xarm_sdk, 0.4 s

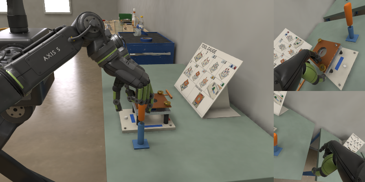R 394 -401 247, 1 0 -100, 97 -26 1, 41, tips 15 9 124, 15 85 126, 7 44 74, -10 40 66, -22 39 60. L 457 25 124, 0 1 -100, -88 47 1, 46, tips 15 -16 125, 23 -77 125, 6 -78 126, -10 -40 65, -21 -39 59. Base. Camera 318 -952 517, 14 92 -37, 99 -14 2
right.set_servo_cartesian([394.1, -401.4, 246.9, 179.5, -0.3, 75.1])
right.set_gripper_position(360)
right.move_thumb(14.8, 8.5, 124.5)
right.move_index(14.6, 84.7, 125.5)
right.move_middle(6.5, 43.7, 74.3)
right.move_ring(-9.7, 40.4, 65.9)
right.move_little(-21.6, 39.3, 59.9)
left.set_servo_cartesian([456.7, 24.9, 124.3, 179.7, 0.2, -117.9])
left.set_gripper_position(411)
left.move_thumb(15.0, -16.1, 124.6)
left.move_index(23.5, -77.1, 125.3)
left.move_middle(5.8, -77.9, 125.6)
left.move_ring(-9.8, -40.4, 65.0)
left.move_little(-21.1, -39.3, 58.9)
base.move(0.0, 0.0, 0.0)

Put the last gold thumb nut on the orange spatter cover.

right.set_servo_cartesian([393.6, -401.0, 247.2, 179.5, -0.2, 75.1])
right.set_gripper_position(359)
right.move_thumb(14.2, 8.7, 124.5)
right.move_middle(6.5, 43.7, 74.4)
right.move_ring(-9.7, 40.4, 66.0)
right.move_little(-21.4, 39.3, 60.0)
left.set_servo_cartesian([455.3, 100.8, 137.4, 179.7, 0.3, -114.1])
left.move_thumb(14.8, -16.2, 124.6)
left.move_index(23.4, -77.7, 125.2)
left.move_middle(5.9, -77.8, 125.7)
left.move_ring(-9.9, -40.2, 66.1)
left.move_little(-21.0, -39.3, 59.4)
base.move(0.1, 0.0, 0.0)
